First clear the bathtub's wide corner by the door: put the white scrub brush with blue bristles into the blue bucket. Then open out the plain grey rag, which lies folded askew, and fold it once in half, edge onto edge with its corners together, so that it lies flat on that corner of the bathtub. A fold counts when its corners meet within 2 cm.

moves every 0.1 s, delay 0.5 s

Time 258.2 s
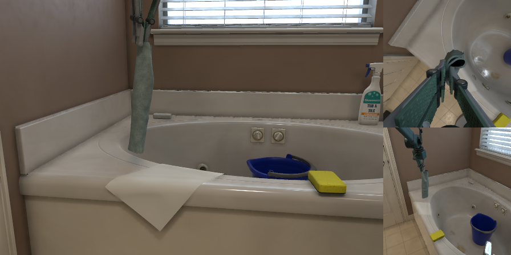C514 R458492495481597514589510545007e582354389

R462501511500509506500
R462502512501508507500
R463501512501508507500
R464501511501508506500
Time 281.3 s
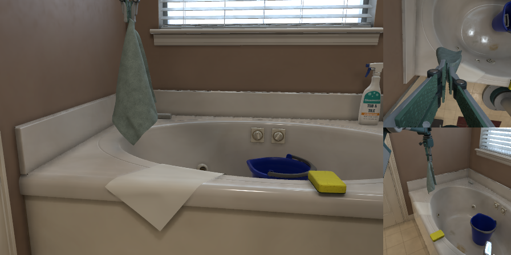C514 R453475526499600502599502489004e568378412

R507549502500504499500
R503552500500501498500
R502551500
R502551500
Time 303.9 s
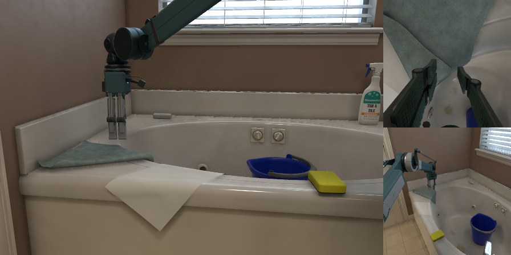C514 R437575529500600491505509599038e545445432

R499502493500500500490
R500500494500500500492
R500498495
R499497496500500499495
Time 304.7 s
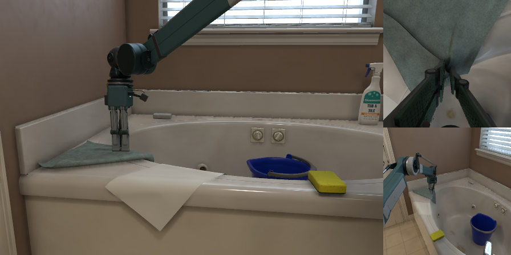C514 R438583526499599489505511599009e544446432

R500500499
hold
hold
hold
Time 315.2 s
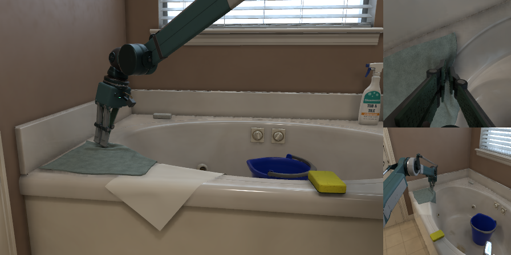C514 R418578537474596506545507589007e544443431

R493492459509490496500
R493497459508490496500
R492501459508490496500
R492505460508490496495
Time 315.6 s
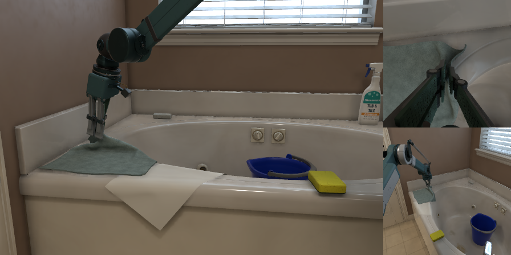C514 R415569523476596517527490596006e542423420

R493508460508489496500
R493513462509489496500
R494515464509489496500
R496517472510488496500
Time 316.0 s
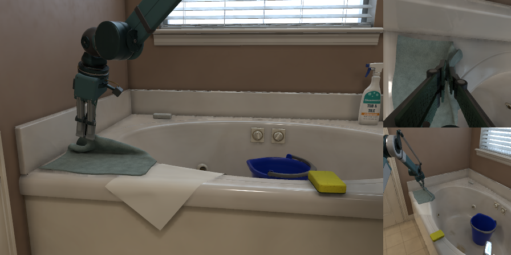C514 R412567505477594527511475596006e539412409

R497517480509488496500
R498511489505493497500
hold
R500500500
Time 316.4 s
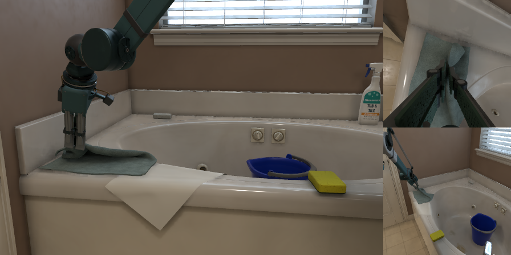C514 R409572488476590536493461592004e534409399

hold
hold
R500500500
R501503499
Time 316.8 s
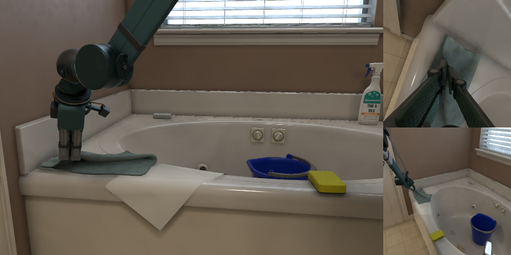C514 R408577482475587542482453586003e531410395

R501508498
R501511497
R501511496
R501508496500500499520
hold
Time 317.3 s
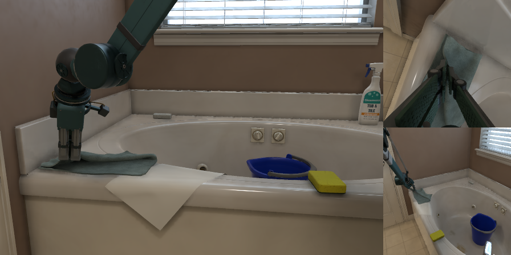C514 R408577482475588541482454587003e531411395

hold
hold
R500500500
hold
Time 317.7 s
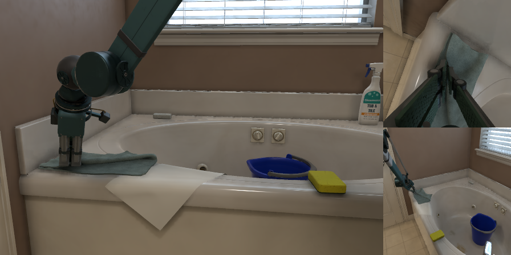C514 R408582481475587542482453587003e530413395

hold
hold
R501491495
R504480491500500500503
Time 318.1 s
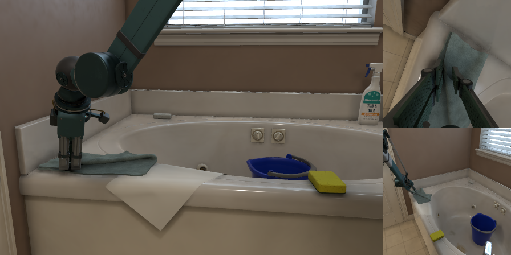C514 R408582480476588542481454587023e530413395

R511476498497502499500
R517480510494504498508
R523484523492505497500
R526488532490506496504
R528490537489506496500
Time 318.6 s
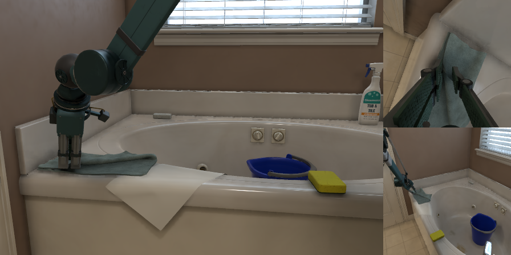C514 R409577478476588542481454587024e531409393

R528491537489506496505
R528491537489507495500
R528491536489507495504
R528491536489507496500
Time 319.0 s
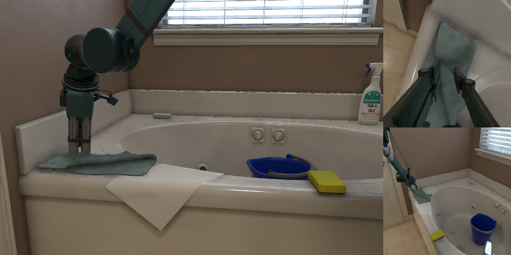C514 R419570487482593533487465593036e537403399

R528491536490507496505
R527491536490507495500
R526491534490506496500
R516495521494503498500
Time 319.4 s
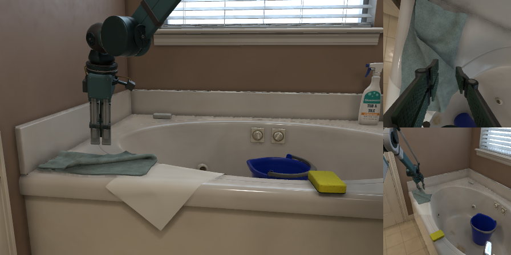C514 R432565503492598517494482598045e544406411

R505499506499501499500
hold
R500501500
hold
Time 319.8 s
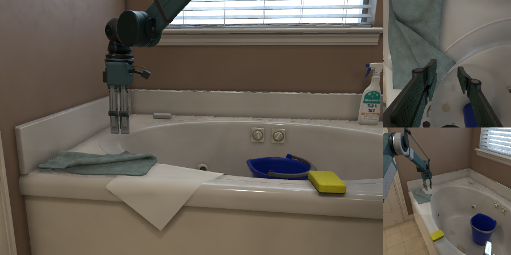C514 R444561519499600501504499600050e549413423

hold
hold
R498500498
hold
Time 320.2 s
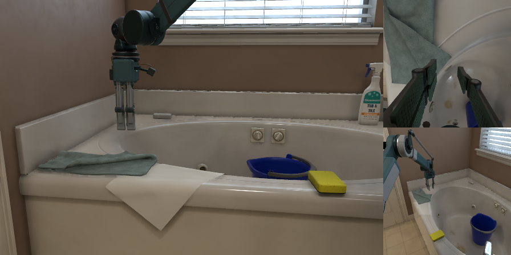C514 R446561521499600500505500600050e550414424

hold
hold
hold
R497514501497499500494
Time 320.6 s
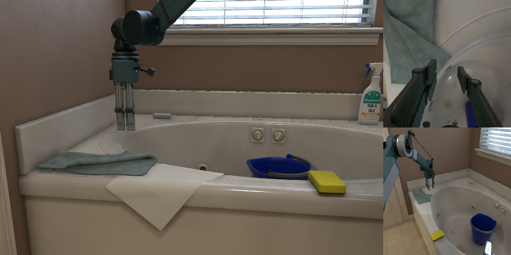C514 R445561520500600500505500600050e550414424

R495528503494497500489
R494534505493496500500
R494531503493496500486
R494530502494497500500
R496526502496498500500
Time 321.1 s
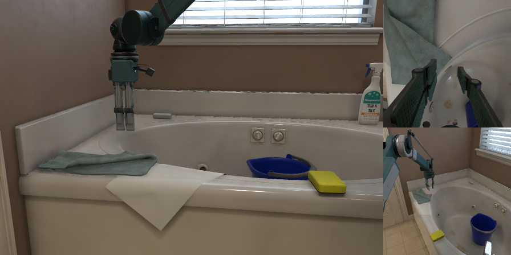C514 R445561520500600499505501600050e549416425

R499521501498499501500
R500517500499500501488
R500509498
R500504495500500500490
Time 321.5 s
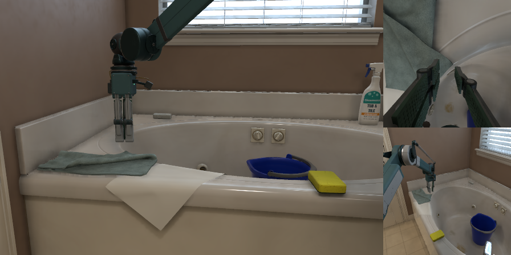C514 R442576521501599489499511599036e546435431

R500502493
R500500494500500500493
R500498495
R500496496500500500495
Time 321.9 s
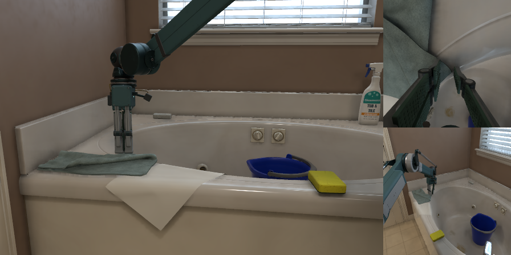C514 R442584522500599486498514599024e545442432

R500497496
R500499496
hold
hold
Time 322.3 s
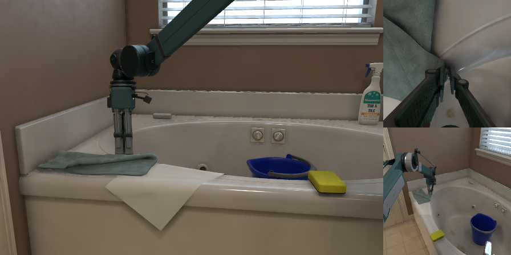C514 R442584519500599486498514599006e545439431

hold
hold
hold
R501500501
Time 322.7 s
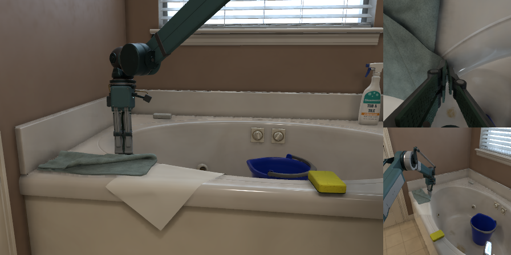C514 R442583517500599486498514599003e545438430

hold
R501500501
hold
hold
R503488493504496501500
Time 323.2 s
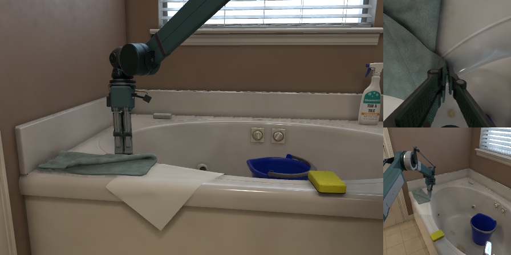C514 R442583517500599486498514599003e545438430

R505475487509492503500
R508468482511490504500
R510472479511490503500
R512474474510490502500
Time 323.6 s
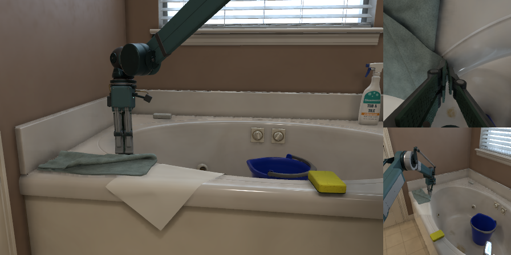C514 R442583518500599486498514599003e545438431

R513479469510490502500
R515485466510490502500
R517492464509490502500
R517498462509490502500
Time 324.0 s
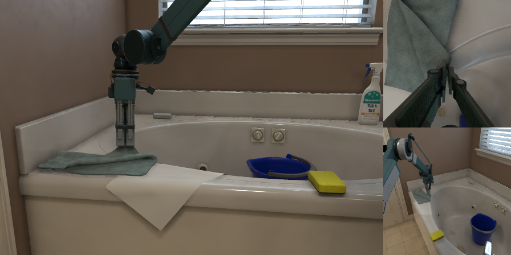C514 R445572510495600501484498599003e549412421

R517503463509490502500
R516509463509490502500
R515516466509489502500
R514520470510489502500
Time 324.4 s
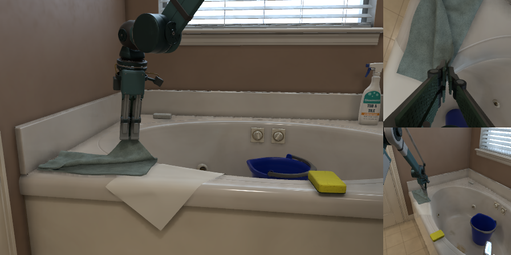C514 R452565495488598516469481593003e553391409

R511524476510489502500
R508522485509491502500
R503512493504495500500
hold
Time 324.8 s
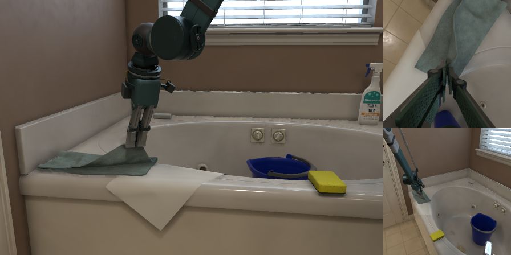C514 R459569479479593530456464582003e554382400

hold
hold
hold
R501505498
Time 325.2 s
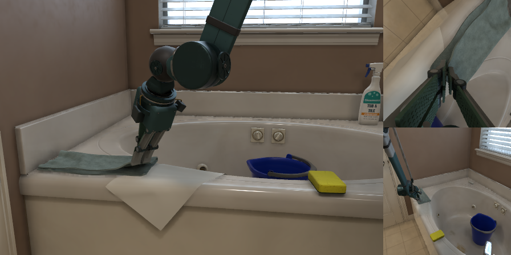C514 R463577471471587539448451570003e550385398

R502510496
R502512496
R502510496500500500521
R501506498
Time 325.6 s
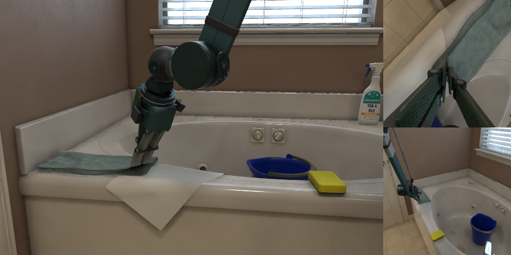C514 R463577471472588538447453571003e551385398

hold
R500500500
hold
hold
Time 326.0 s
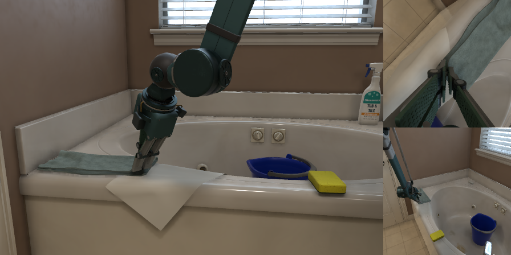C514 R463581470472588538448452571003e548388398

hold
hold
R503490496
R506479491499500500508
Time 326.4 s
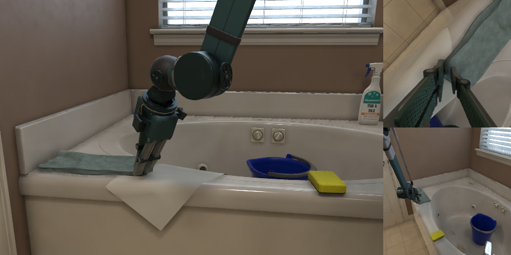C514 R464582469472588538447453571024e548388399

R506470490498500499500
R504467491496500497527
R501461492493500495500
R497457494491500493540
R496455494490499492530
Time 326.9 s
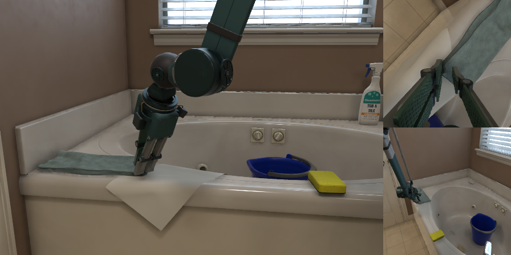C514 R465577467472588538447453571024e551384397

R495456494489499493529
R495456494489500493500
R496459495490500493500
R498475497
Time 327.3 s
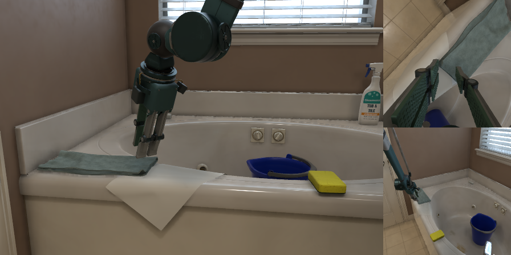C514 R465560464479594528444465575061e560371391

R499493499
R499501500500500500500
hold
R500500500
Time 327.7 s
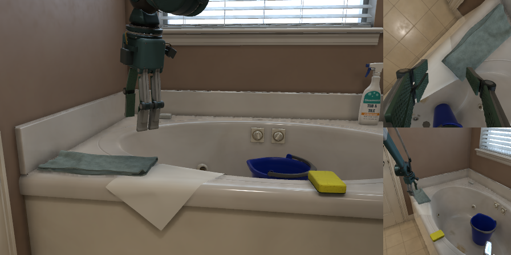C514 R463540461491599512441485579090e567363387

R500502501500500500468
R498514505498500499500
R496526510496500497460
R495531513495500496460
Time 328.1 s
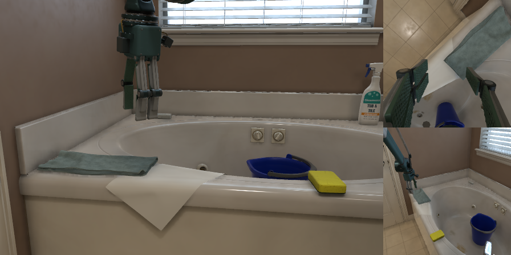C514 R463538461492599511441487580090e567363387

R495531512495500497460
R495531512495500497460
R496531512496500497466
R497531511
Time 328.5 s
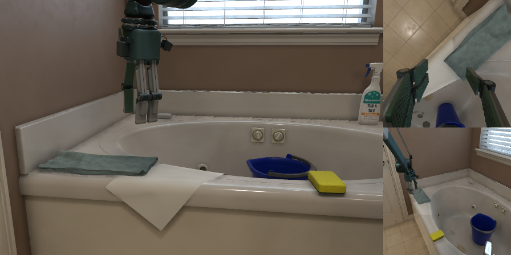C514 R462544463494599508441490580074e563368391

R498531510
R498532510500500500500
R498532509
R500527505
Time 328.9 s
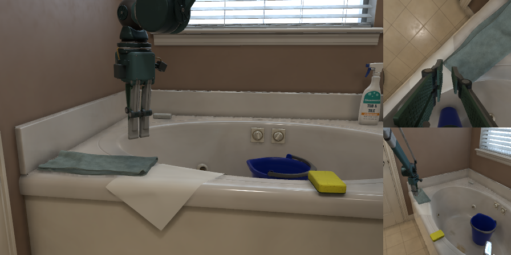C514 R460558469499600501440499580000e555381400

R502522501
R503518498
R504514496
R505508494
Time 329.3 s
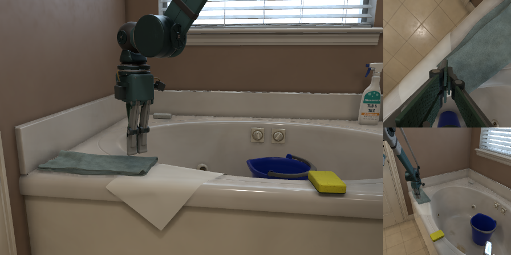C514 R459573473499600500440500580000e550392406

R506504493
R506502493
R506501492
R506500492
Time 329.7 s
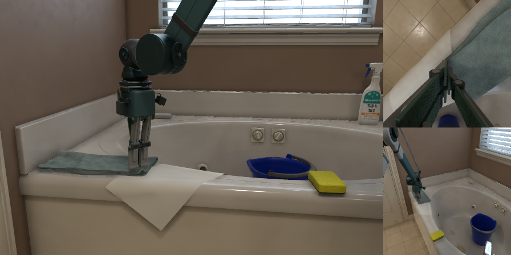C514 R461581473499600500440499580000e548397408

R505501493
R503502496
R501502498
hold
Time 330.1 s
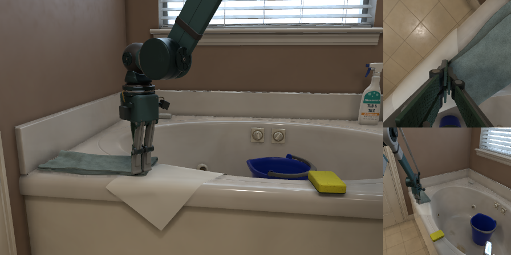C514 R463583469499600501440499580000e548395407

R500501499
hold
hold
hold
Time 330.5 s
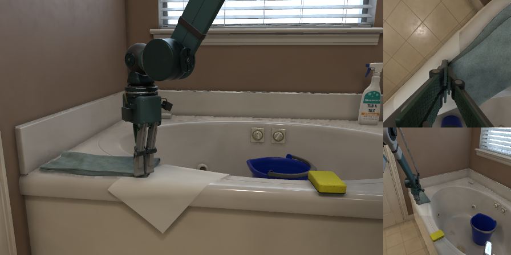C514 R465583467499600501440499580000e548395406

hold
R501490500
R501479500500500499515
R500469498501500500500
R499464495502500501540
R499458493503500502500
R498456493504500503540
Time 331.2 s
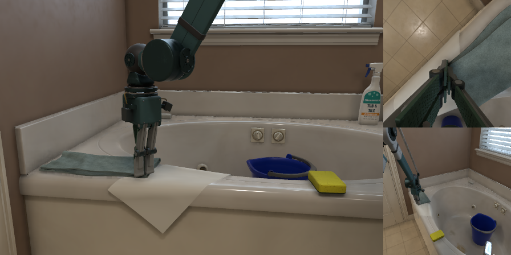C514 R465582467499600500440499580000e549393406

R498454493504500504528
R497454494504499504534
R498454493504499503500
R498457493504500503500
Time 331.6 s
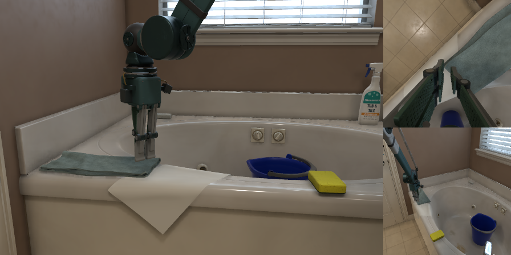C514 R464566465499600503440497580037e554382400

R498474496
R499492499
hold
hold
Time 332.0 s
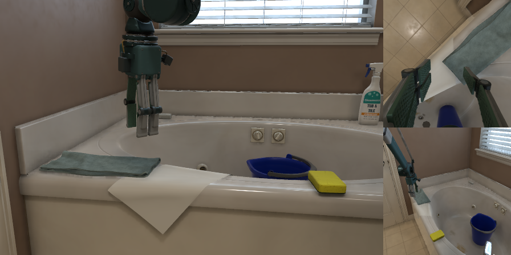C514 R463545462494599508440490579090e564367390

hold
hold
hold
hold
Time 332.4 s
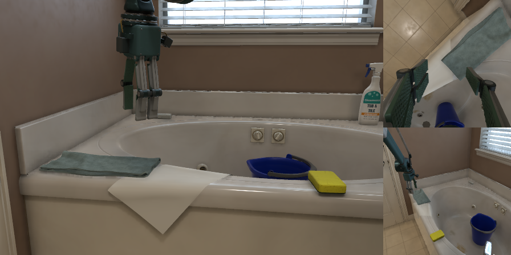C514 R463538461492599510440487579090e567363387

hold
hold
hold
hold
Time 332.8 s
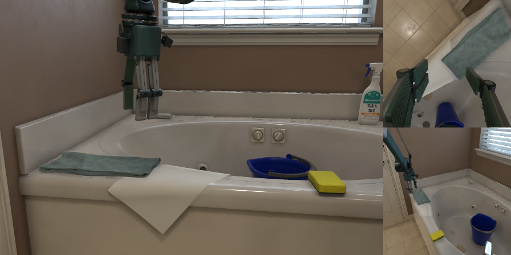C514 R463538461492599511441487579090e567363387

hold
hold
hold
hold
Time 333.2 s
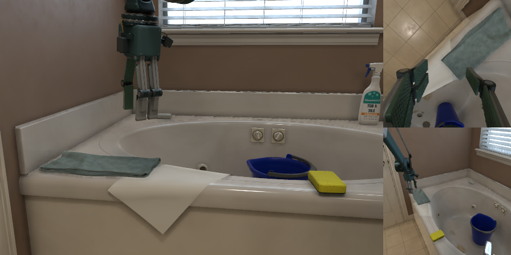C514 R463538461492599511441487579090e567363387

done
